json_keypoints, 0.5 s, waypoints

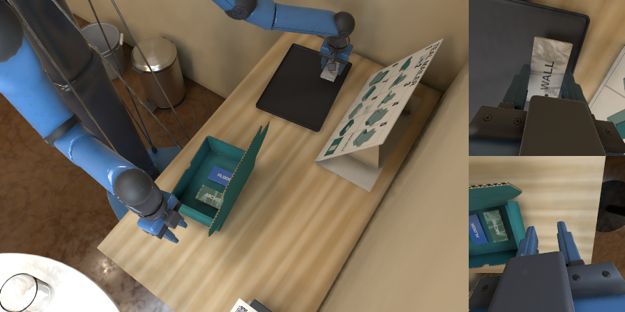R 379 -280 996, 26 0 -97, -1 -100 0, 32. L 538 492 861, 0 15 -99, 100 -3 0, 50. Base. Camera 667 -453 1912, -24 41 -88, 90 44 -4
{"right": {"points": [347.5, -279.9, 1111.8, 378.8, -254.3, 995.9, 378.2, -306.3, 995.9]}, "left": {"points": [537.3, 473.6, 979.8, 572.5, 490.8, 861.2, 502.9, 493.0, 861.3]}, "base": [0.0, 0.0, 0.000]}

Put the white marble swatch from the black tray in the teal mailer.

{"right": {"points": [347.6, -280.0, 1111.7, 378.9, -254.3, 995.7, 378.3, -306.3, 995.7]}, "left": {"points": [436.6, 325.9, 1032.7, 473.3, 331.8, 914.1, 413.2, 355.8, 914.4]}, "base": [0.0, -0.1, 0.000]}
